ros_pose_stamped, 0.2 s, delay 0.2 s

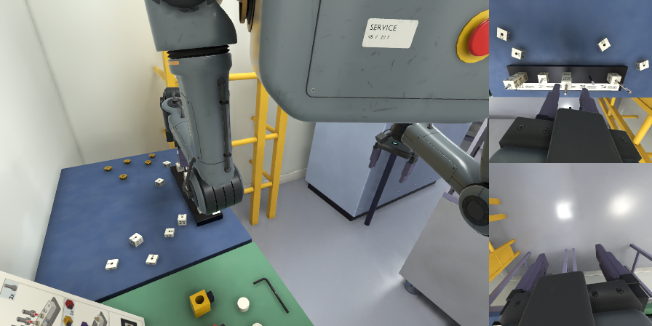R 300 -341 135, 0 0 -100, -87 -50 0, 94. L 381 343 136, 0 0 -100, 97 24 0, 40. Base. Camera -340 197 538, 86 -8 -50, -7 -100 3
right_pose: {position: {x: 0.2999, y: -0.3406, z: 0.1354}, orientation: {x: -0.866, y: 0.500, z: 0.000, w: 0.001}}
right_gripper: {position: 0.0940}
left_pose: {position: {x: 0.3809, y: 0.3426, z: 0.1358}, orientation: {x: 0.618, y: 0.786, z: 0.001, w: 0.002}}
left_gripper: {position: 0.0401}
base: {forward: 0.0000, left: 0.0000, turn_left: 0.000}

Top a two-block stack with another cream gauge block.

right_pose: {position: {x: 0.3001, y: -0.3406, z: 0.1356}, orientation: {x: -0.866, y: 0.500, z: 0.000, w: 0.001}}
left_pose: {position: {x: 0.4065, y: 0.3992, z: 0.1261}, orientation: {x: 0.724, y: 0.690, z: -0.001, w: -0.001}}
